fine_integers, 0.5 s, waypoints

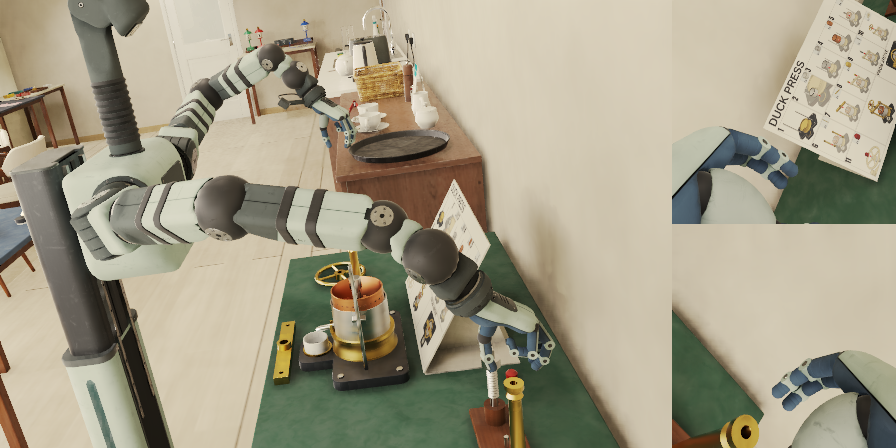R 673 -472 246, -1 0 -100, 100 -1 -1, 44, tips 13 11 104, 20 68 105, 5 68 105, -8 33 55. L 448 369 382, 0 0 -100, -91 42 0, 39, tips 12 -14 104, 20 -65 106, 5 -65 105, -9 -34 56. Base. Camera 518 -1234 759, -6 94 -34, 99 1 -15
67304,-47210,24579,-22256,-22107,92,4377,1256,1121,10448,1963,6755,10483,487,6761,10488,-817,3350,5514,44847,36939,38202,16884,-26470,-30,3866,1249,-1374,10443,1957,-6496,10559,537,-6503,10534,-860,-3373,5553,0,0,0

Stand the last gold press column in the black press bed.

66972,-47218,19889,-22295,-22103,86,4446,1266,1058,10447,1960,6774,10485,484,6773,10488,-815,3350,5524,44829,36946,38211,16884,-26473,-22,3862,1268,-1399,10449,1960,-6492,10561,534,-6518,10538,-862,-3372,5563,22,-9,2
